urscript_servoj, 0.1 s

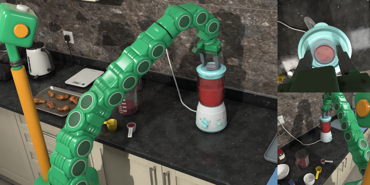R joints -36 16 9 2 -9 38 -26, 754 259 329, 15 14 -98, 67 -74 0, 58. Camera 209 -1179 1077, 12 86 -49, 98 -19 -10
servoj([-0.6216, 0.2787, 0.1607, 0.0286, -0.1515, 0.6554, -0.4468])
rq_move(98)

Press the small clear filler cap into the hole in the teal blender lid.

servoj([-0.5844, 0.2837, 0.1397, 0.0170, -0.1196, 0.6687, -0.4402])
